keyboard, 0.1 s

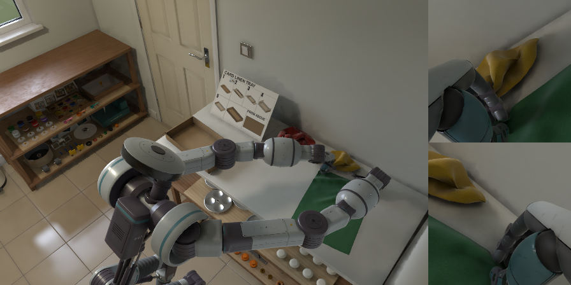R 701 1476 1095, 0 100 0, 55 0 83, 9, tips 23 48 149, 30 75 152, 6 79 153. L 508 1475 1225, 0 100 0, -63 0 -78, 5, tips 23 -49 149, 30 -72 152, 6 -77 153. Base. Camera 2293, -4 71 71, 100 6 0

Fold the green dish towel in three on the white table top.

R> a1 s1 x5 thumb 1 1 0 index 0 -1 0 middle 0 -1 0 L> s1 x5 thumb 0 -1 0 index 0 1 0 middle 0 1 0
